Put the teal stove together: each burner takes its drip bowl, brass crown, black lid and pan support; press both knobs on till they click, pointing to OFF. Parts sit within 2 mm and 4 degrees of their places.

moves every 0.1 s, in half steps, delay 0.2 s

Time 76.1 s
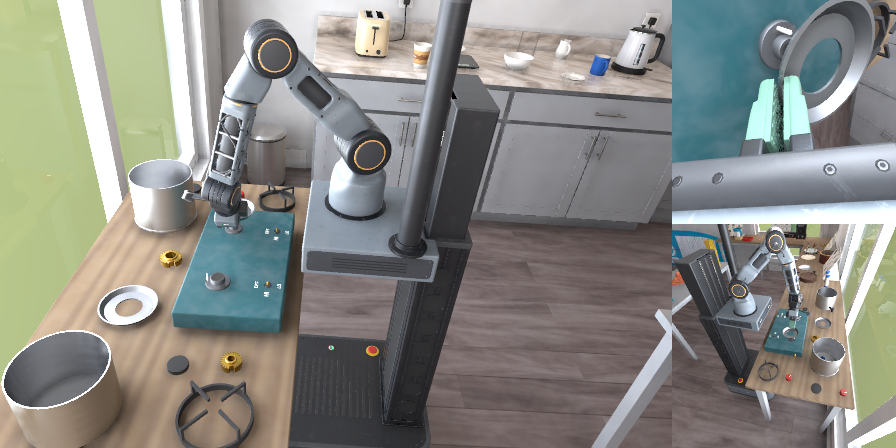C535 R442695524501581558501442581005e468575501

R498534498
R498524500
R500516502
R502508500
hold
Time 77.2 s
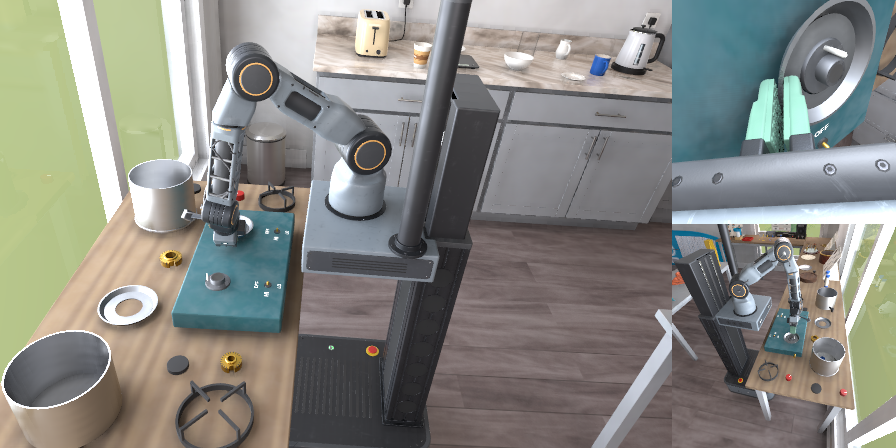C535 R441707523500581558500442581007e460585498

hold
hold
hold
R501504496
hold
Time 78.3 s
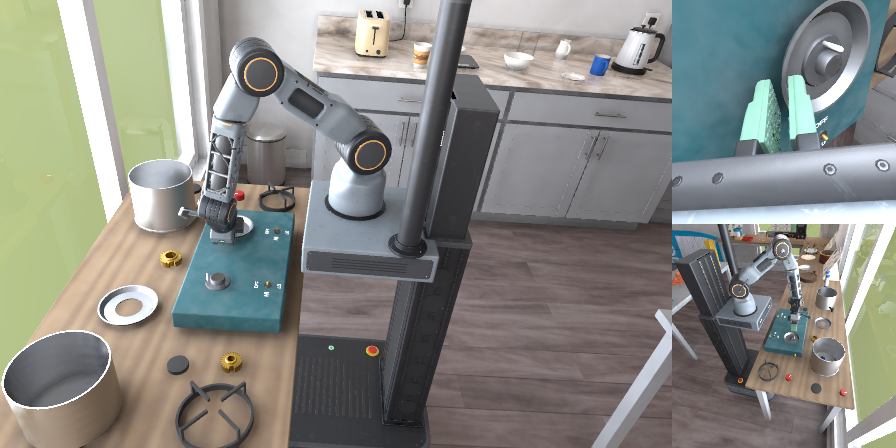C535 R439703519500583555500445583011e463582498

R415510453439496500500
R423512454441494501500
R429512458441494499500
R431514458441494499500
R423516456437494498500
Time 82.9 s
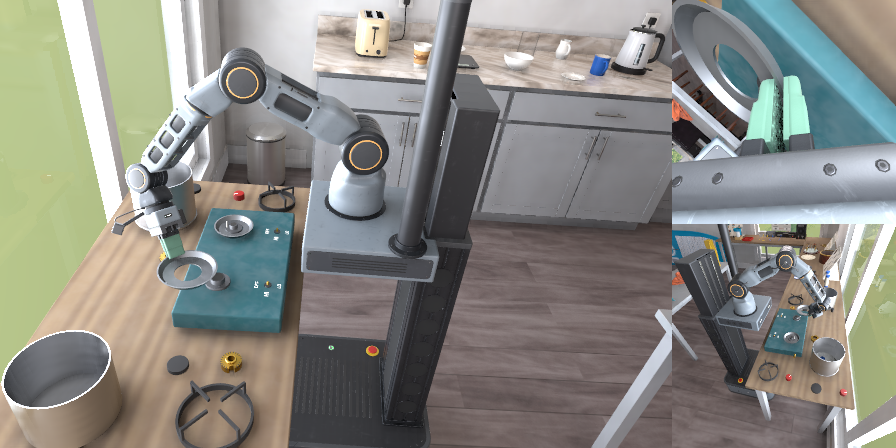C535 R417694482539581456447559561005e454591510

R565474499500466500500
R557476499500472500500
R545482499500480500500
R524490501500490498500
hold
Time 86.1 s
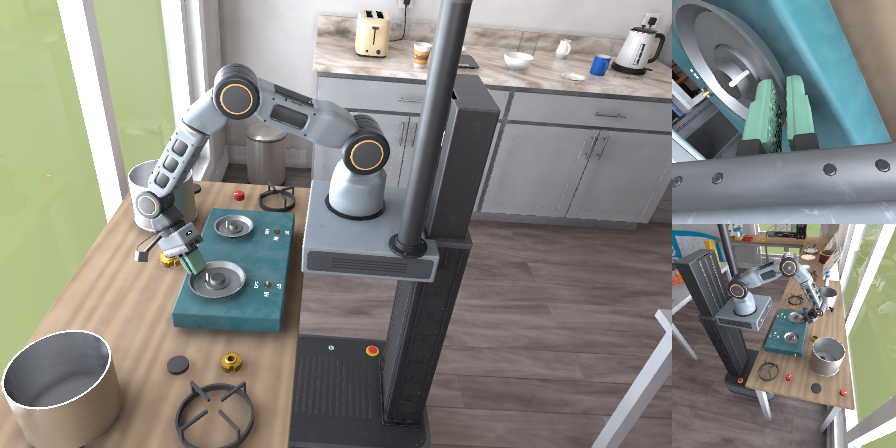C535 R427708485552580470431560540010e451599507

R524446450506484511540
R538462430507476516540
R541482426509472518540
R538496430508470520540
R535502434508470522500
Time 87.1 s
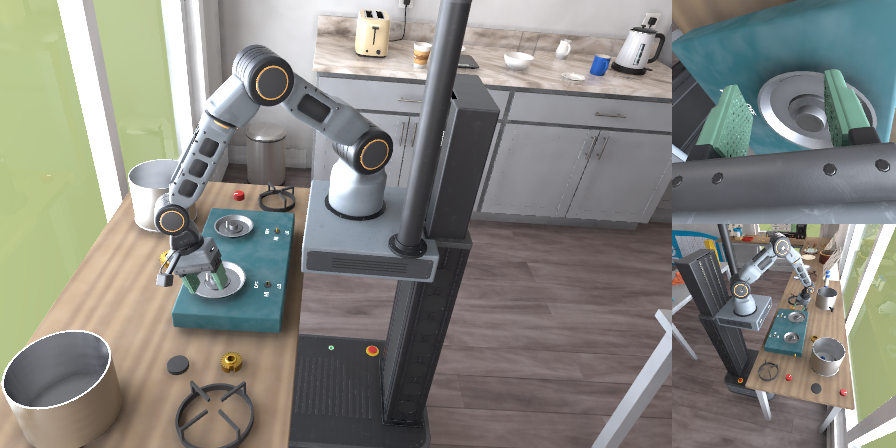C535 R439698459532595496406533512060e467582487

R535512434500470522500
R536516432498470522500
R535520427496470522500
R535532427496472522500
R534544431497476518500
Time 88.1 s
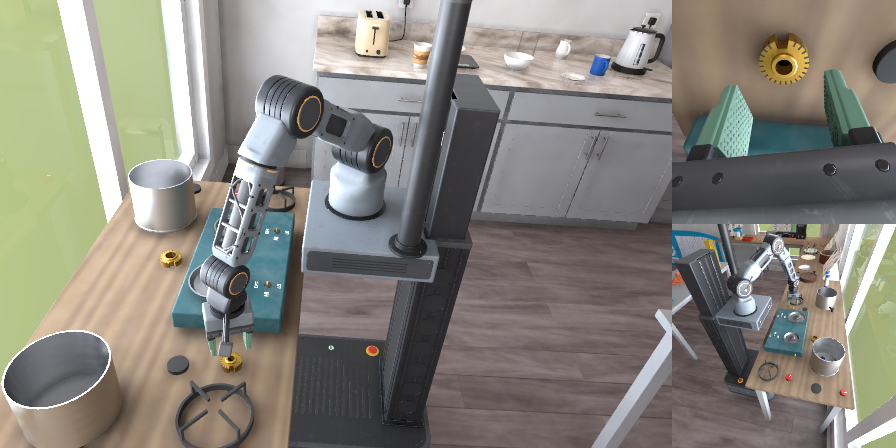C535 R454711428501600501405501470060e482588464

hold
R500508500500496500500
R500518498500490500500
R500532498500490500500
R500542500500492500500
R500542500
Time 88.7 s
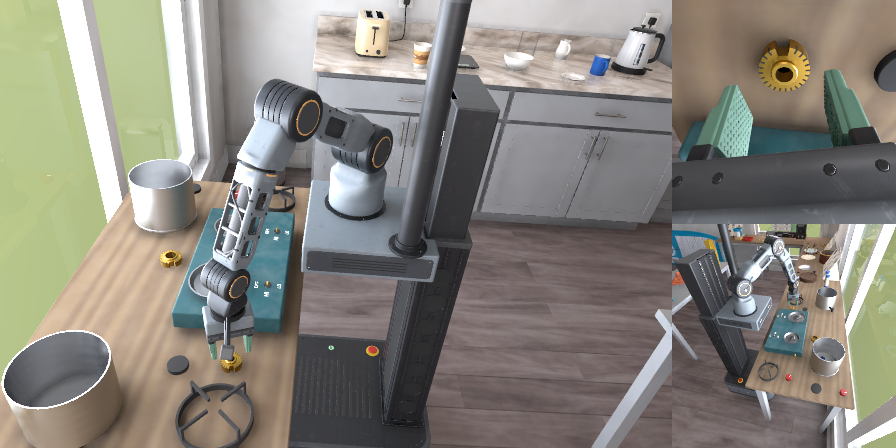C535 R454713428501600500406501467060e481590463

R502534500
R500524498
R500518498
R500512500
hold
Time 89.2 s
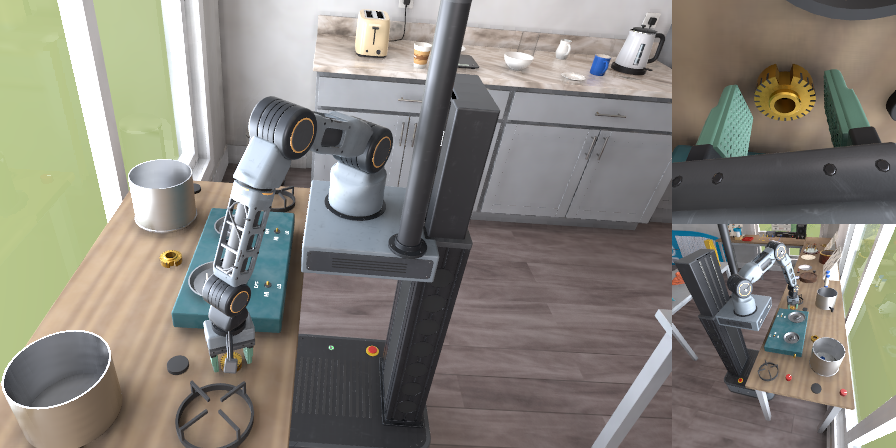C535 R454723428501600500407501464060e479597460

hold
hold
R502500500500500500472
hold
hold
hold
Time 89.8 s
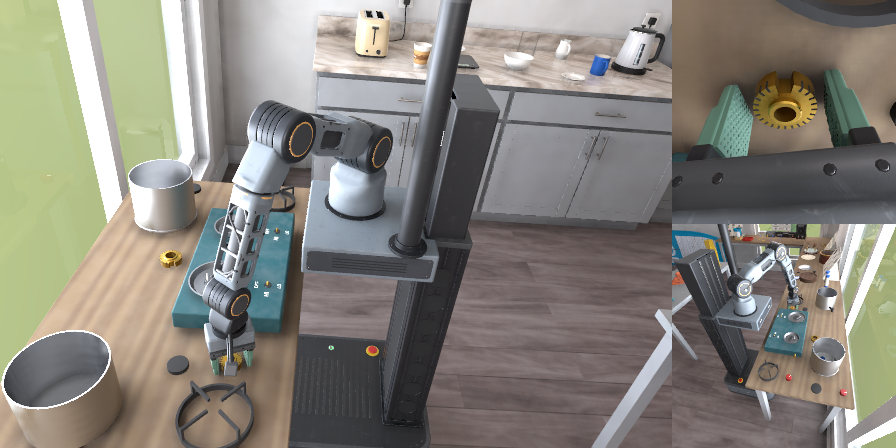C535 R455724428501600500407501464060e479598459

hold
hold
hold
hold
hold
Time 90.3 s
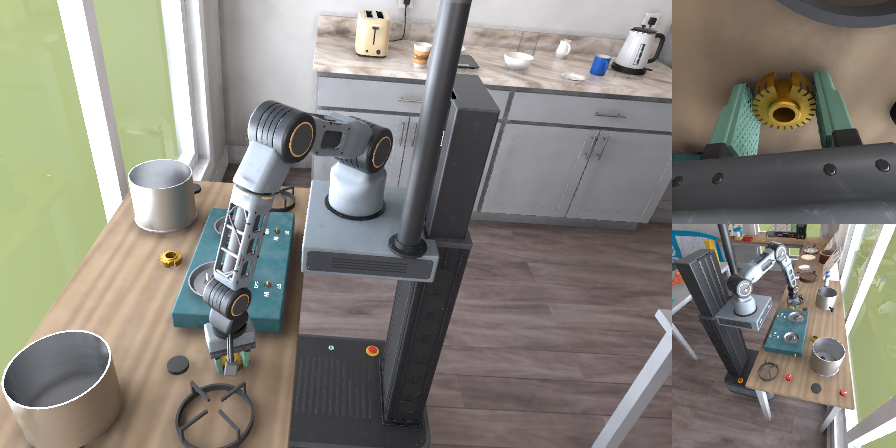C535 R455724428501600500407501464045e479598459

hold
R500480502
R501458506
R499428518500504500500
R497412536500512500500
R492412562500524500500
R491426588500536500500
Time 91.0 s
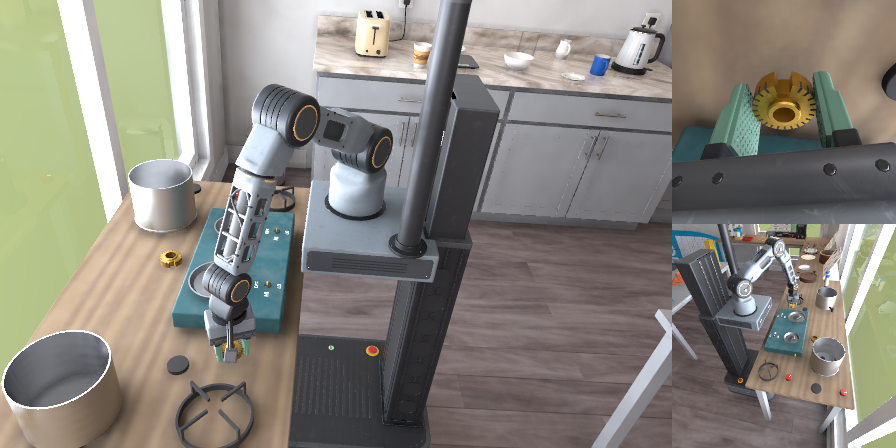C535 R455714430501600500406501465045e480592462

R487448608502546500500
R485466619502554498500
R482482623500562498500
R482490621500566500500
R483494619502566500500
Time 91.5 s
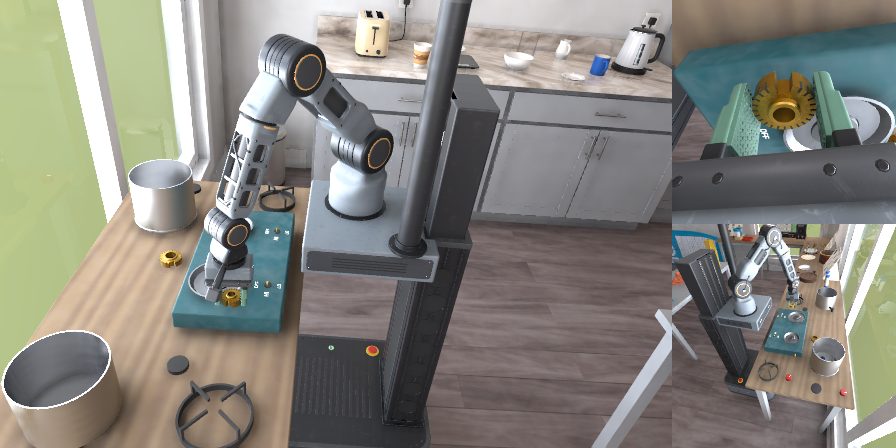C535 R451699455501600500400501503045e481574479

R484494615502566500500
R483494617502568500500
R483494619500568500500
R483494619500568500500
R485494619502568500500
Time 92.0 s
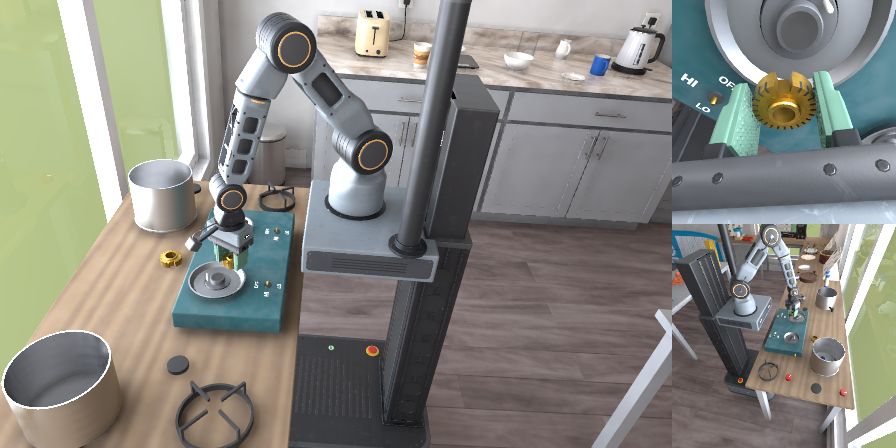C535 R447697486501600499419501558045e477569496

R484494623502566500500
R482494625502562500500
R482494625502558500500
R485494617502550500500
R488494593500536500500
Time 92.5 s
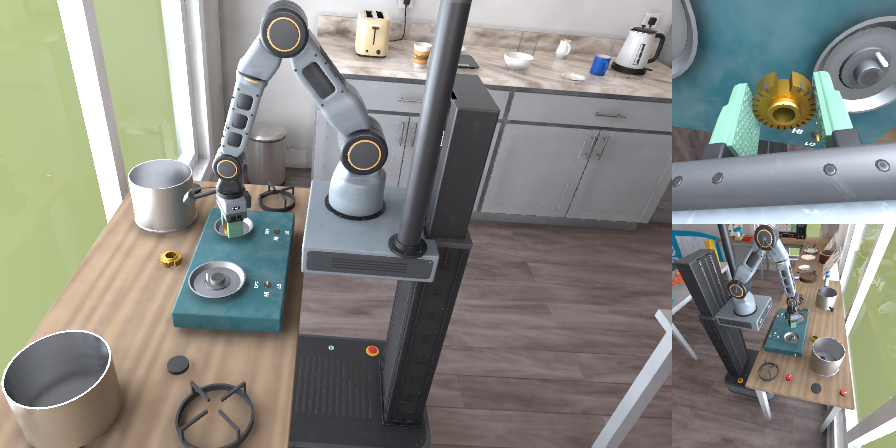C535 R443696517500600499463501593045e475567515

R489496565500522500500
R493498533502512500500
hold
R498498502
hold
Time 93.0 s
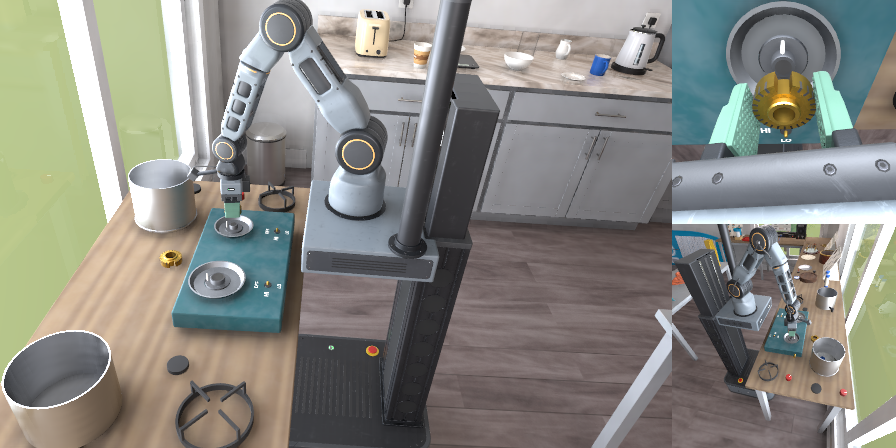C535 R440695535500600499487501599045e475567527

R498500500
R500508500
R500518500
R500530500
R502538498
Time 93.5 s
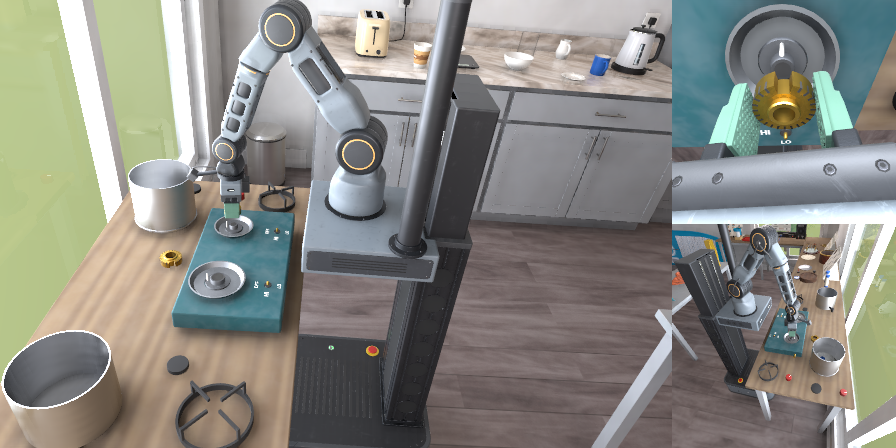C535 R440696535500600499487501599045e475568527

R502536498
R502528500
R500522500498500500500
R500518500
hold
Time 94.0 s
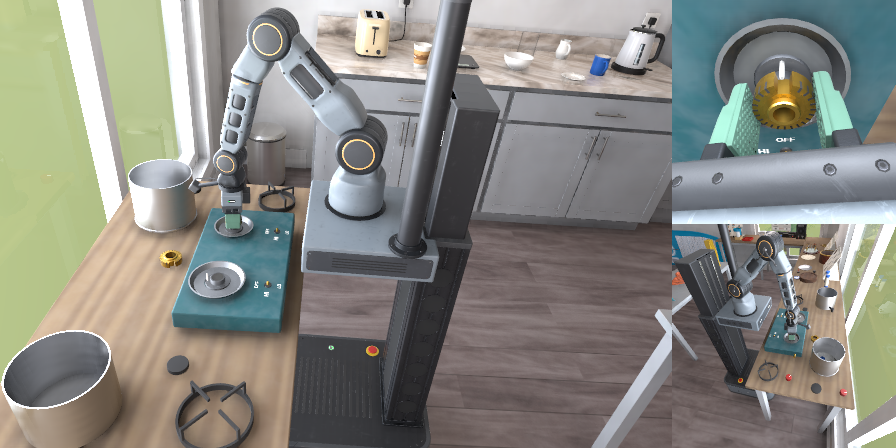C535 R441704534500600499487501599045e469573528

hold
hold
R502500500500500500514
R502500500500500500511
hold
hold
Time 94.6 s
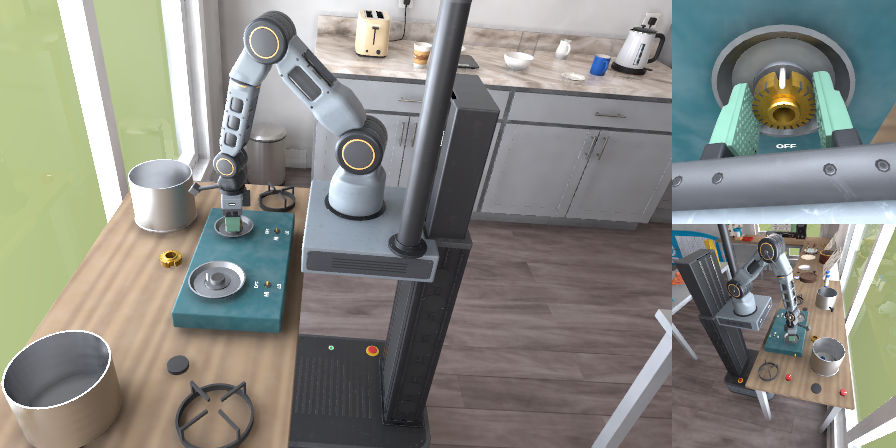C535 R441706534500600498487502599045e467575529

hold
hold
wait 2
R498480502
R494460499
R480448490500494500500
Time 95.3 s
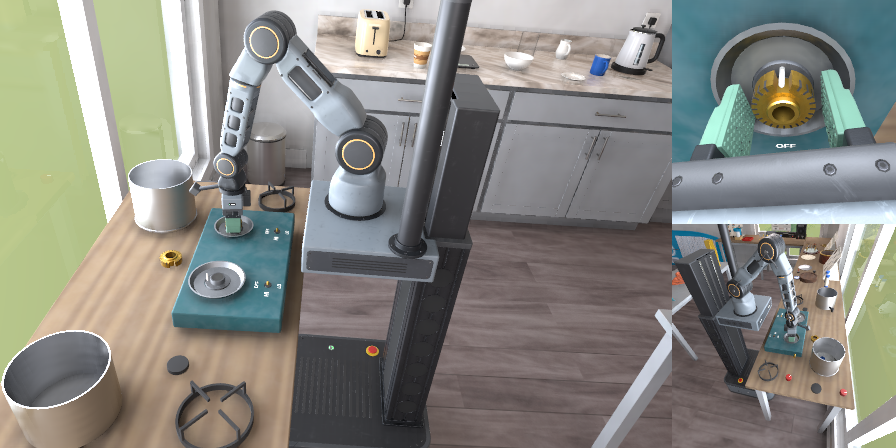C535 R441706534500600498487502599056e467575529

R460450478500486498516
R435474469502476498500
R423500465500468500500
R422520462500464500500
R424526463500464500500
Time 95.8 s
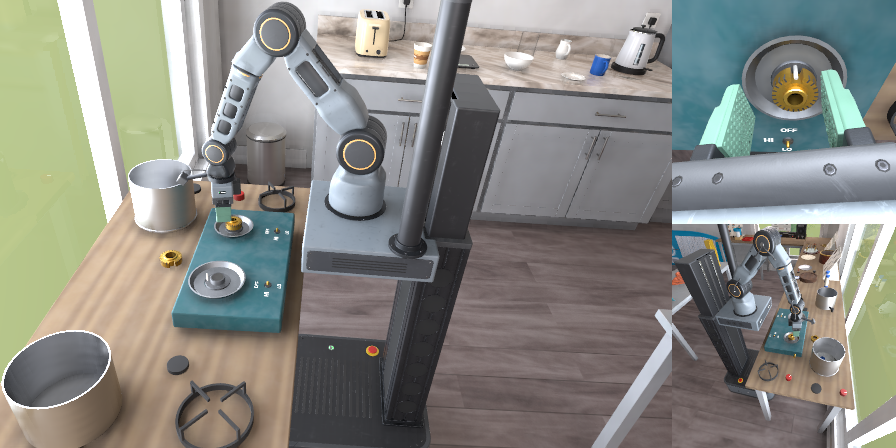C535 R433696531500600499477501597056e471570524

R426530463500464500500
R426532463500464500500
R426540463500468502500
R431546466500474502500
R448544474500482502500
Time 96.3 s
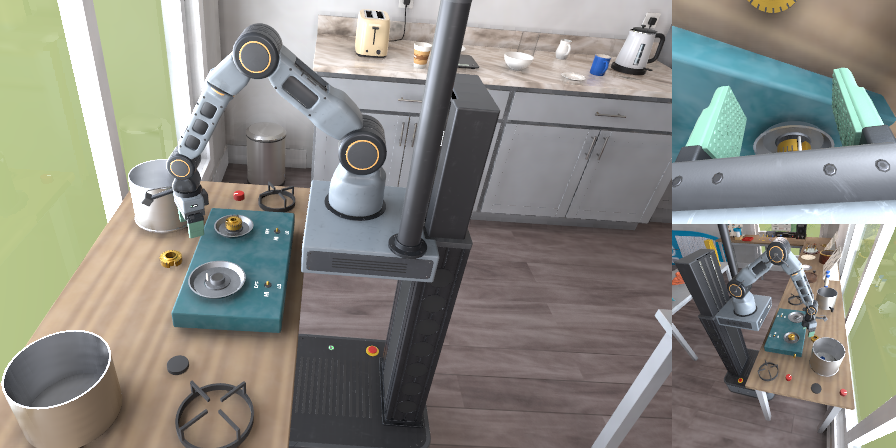C535 R413702521502600500447501585072e460582519

R468536486500490500500
R487520493
R496508499
R498500500500500502500
hold
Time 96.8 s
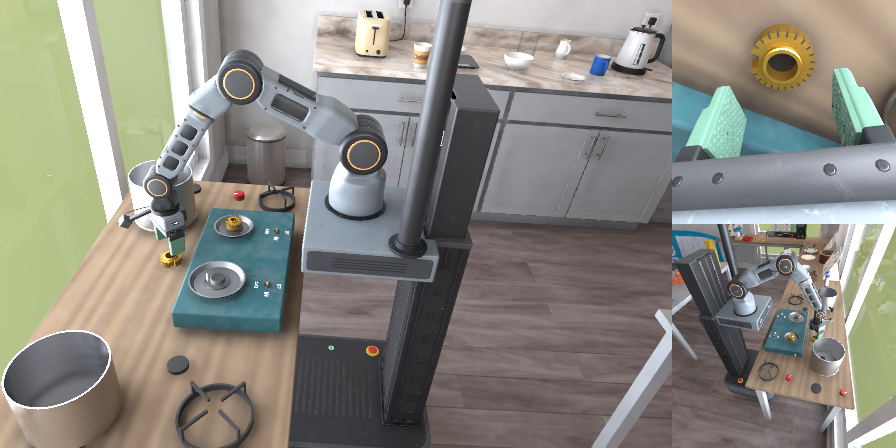C535 R401712515502600500436501577072e452594515

R500502500
R498514498
R496528497
R499542496500498500500
R500546498
R500540498
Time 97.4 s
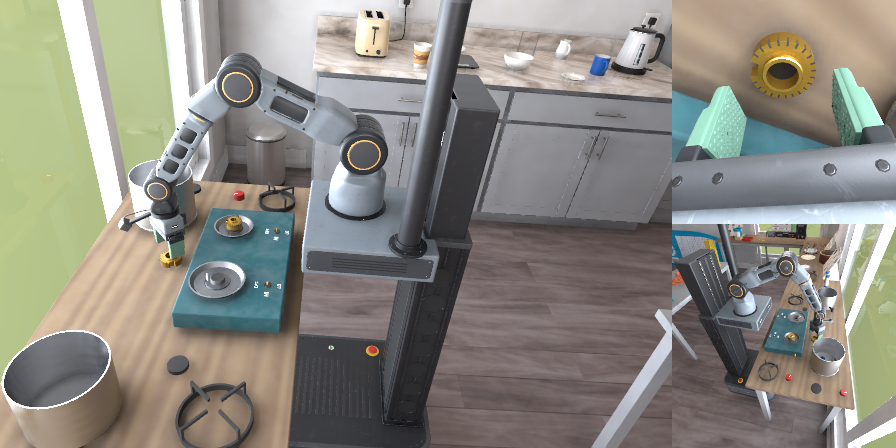C535 R401715514501600500436501577072e451596515

R500530500
R500516500
hold
hold
hold
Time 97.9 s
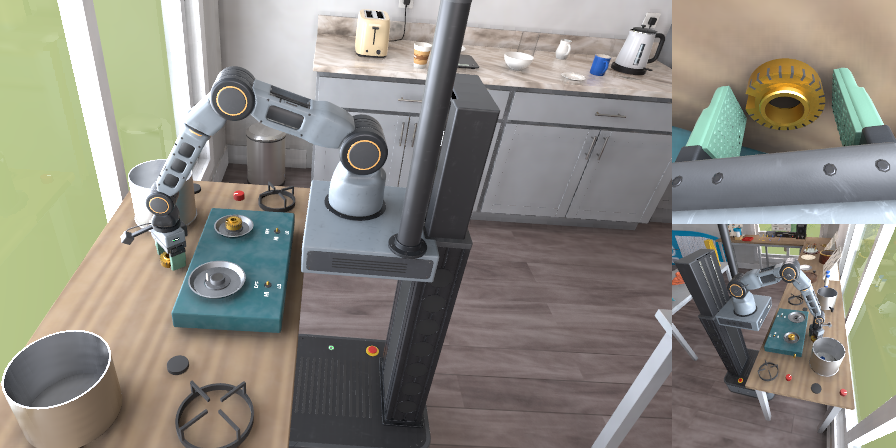C535 R401724514501600500435501576072e448603515

R500500500500500500472
hold
hold
hold
hold
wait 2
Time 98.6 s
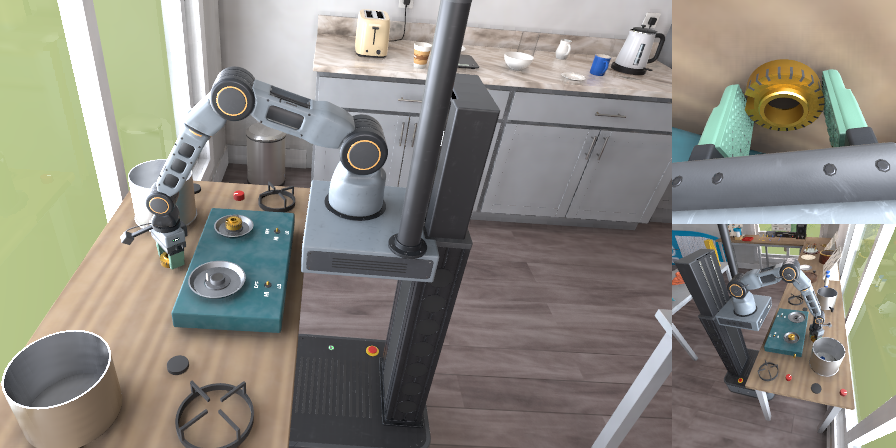C535 R401724514501600500435501576057e448603515

hold
R500480498
R503458494500504500500
R513430484500518500500
R530418473500532500500
R538424461500550500500
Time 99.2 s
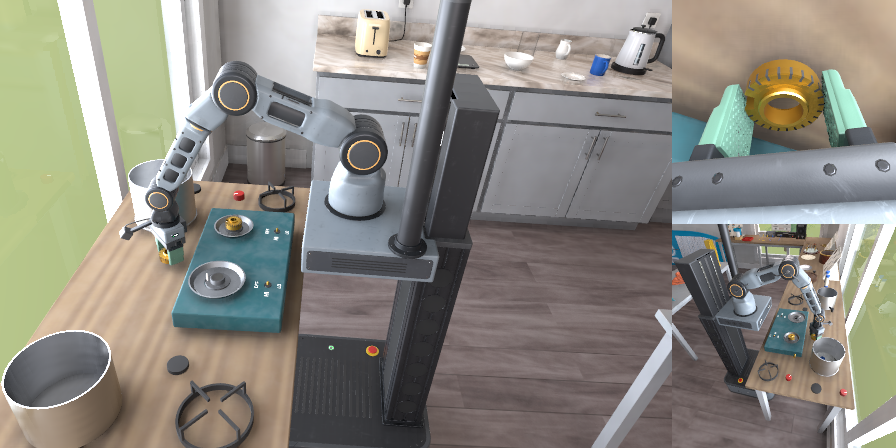C535 R401718513501600500437501577057e449600514

R545444456500562500500
R545462456500568500500
R545474460498568500500
R542480461498568498500
R540484461500568498500
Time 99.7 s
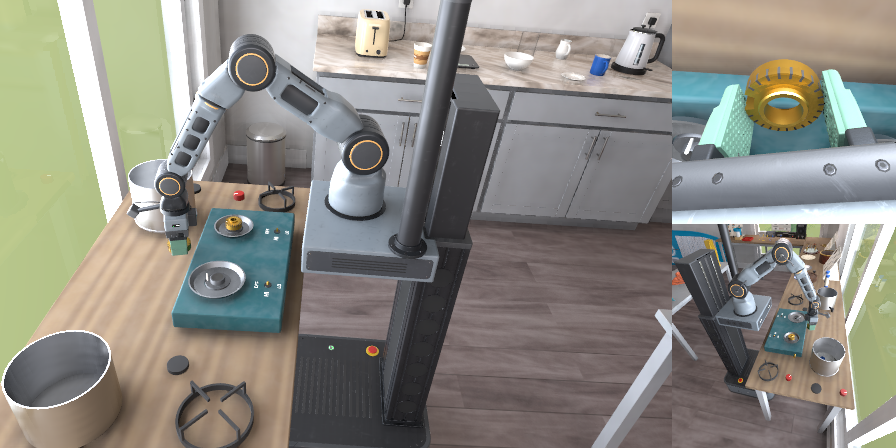C535 R412703503500600500482500598057e459583509

R540486461500568500500
R540486461500568500500
R540486463498568500500
R540484463500568500500
R542486461500568500500
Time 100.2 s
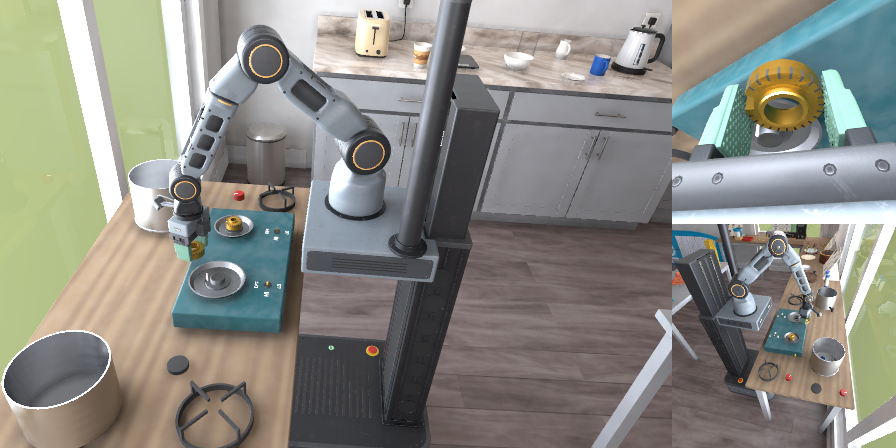C535 R423699493500600499542501591057e465577504

R542486461500568500500
R547486460498566500500
R547484458498562500500
R540486461500550500500
R530490469500536498500
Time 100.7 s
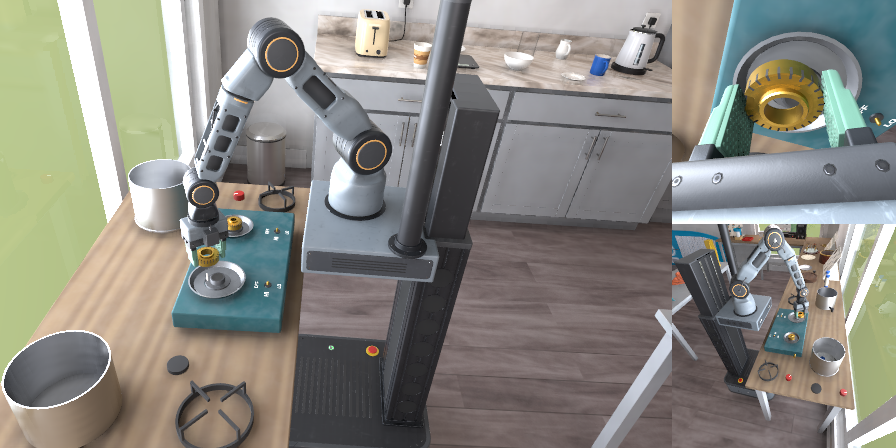C535 R435696483499600499586501552057e472572498

R518494483500520498500
hold
hold
hold
R500510500
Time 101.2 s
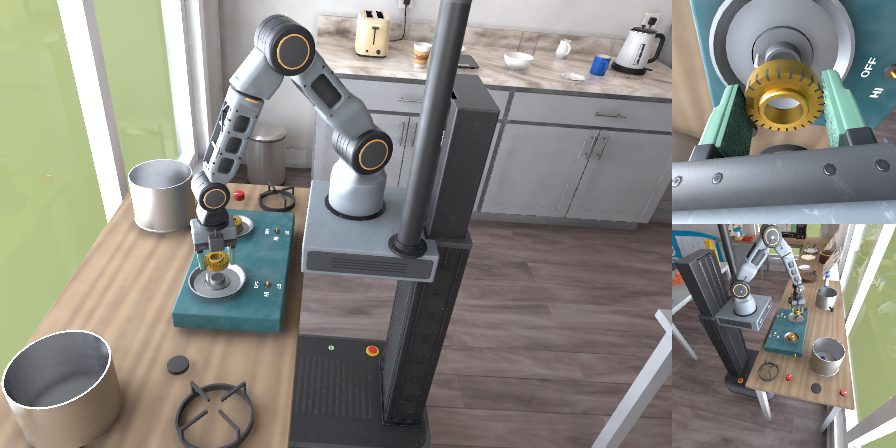C535 R440694477500600500595501531057e477569495

R500520500498500500500
R500532500
R498536500
R500536500
R500530502
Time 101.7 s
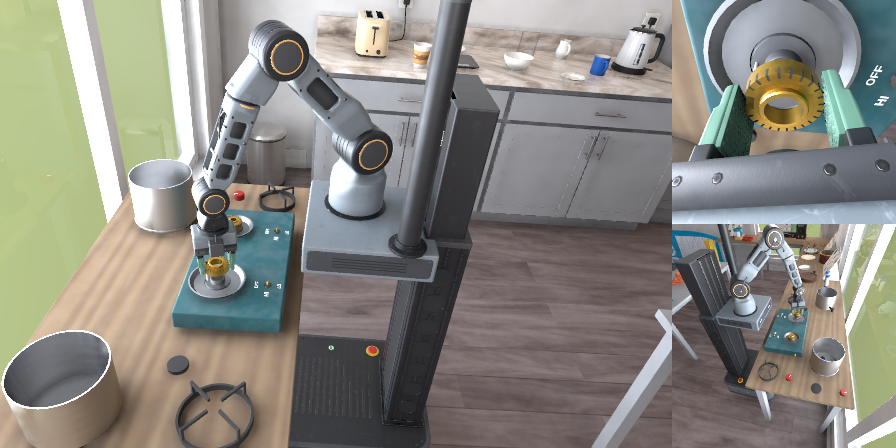C535 R440699477500600499595500531057e474572494

R500524502
R498518500
R500510500
hold
hold
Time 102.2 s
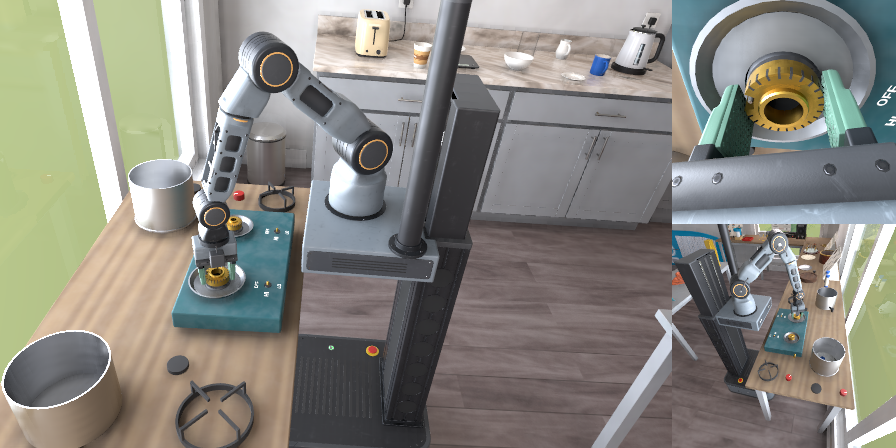C535 R440706477500600499595500531057e469577492

R500504500500498500515
R500504500500498500511
hold
hold
hold
hold
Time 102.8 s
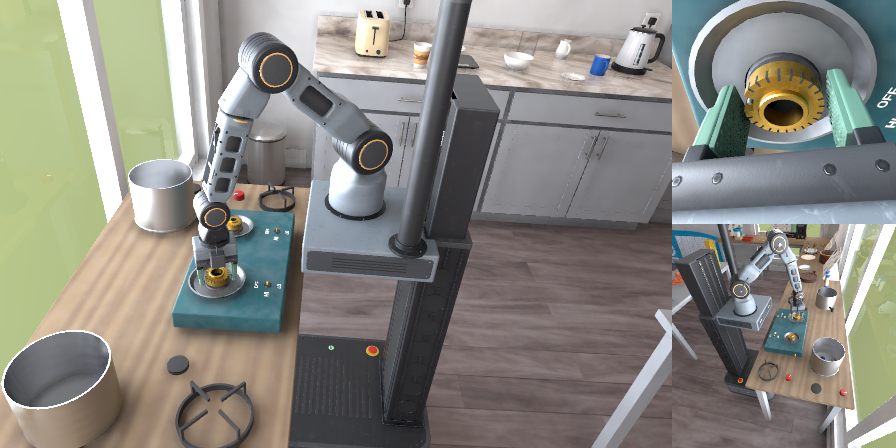C535 R440706477500600499595501532068e469578492

hold
hold
R500476502
R498456498
R492446470500494500500
R486452438500488500494
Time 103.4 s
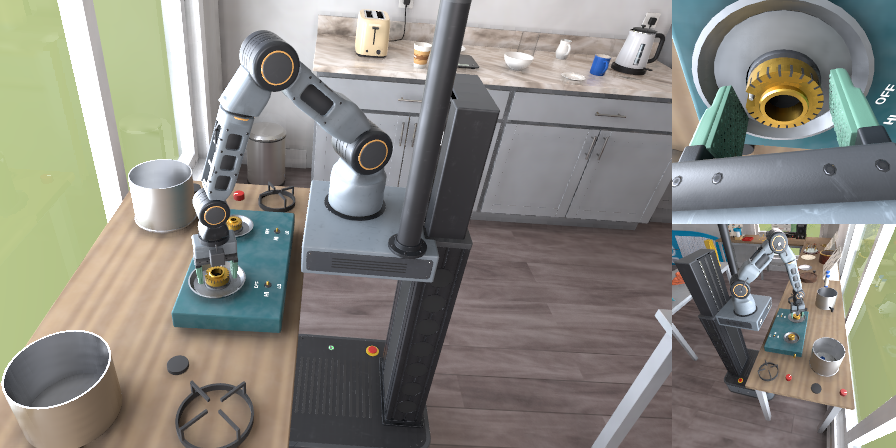C535 R440703477499600499595501532068e470577492

R478474412500480500500
R479500400500474500500
R476520393500468500500
R476530391500466500500
R476536395500468500500
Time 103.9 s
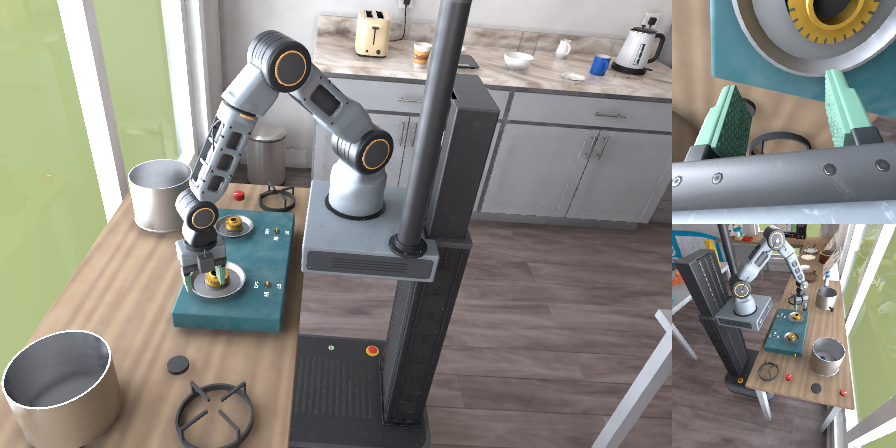C535 R436697459500600499589501546062e475575486

R477538400500470500500
R476540404500472500500
R478542414498478502500
R482542435498486502500
R489536461498492502500
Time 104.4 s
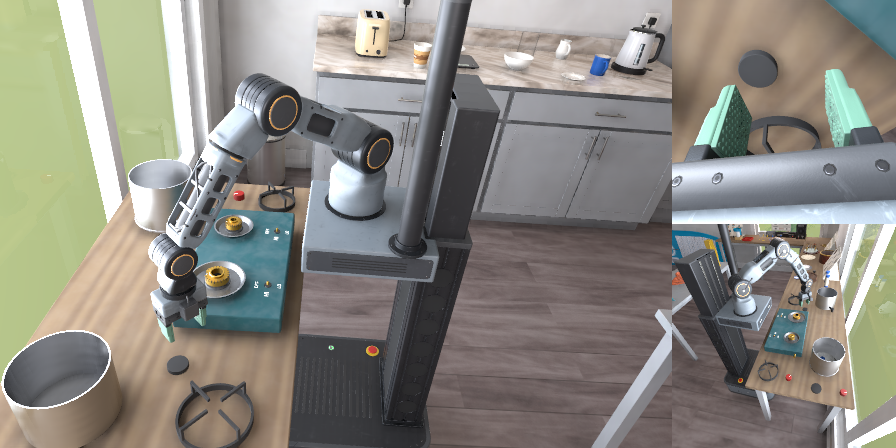C535 R430706432500600500573500569062e471591471

R495522483500496500500
hold
hold
hold
hold
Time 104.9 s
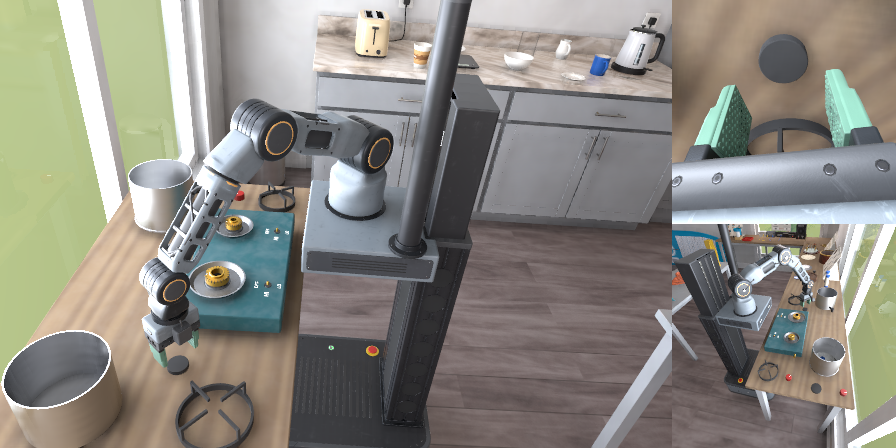C535 R428712425500600500569500573062e470601466

R500510502
R499522504
R497534504
R497540504
R500538502
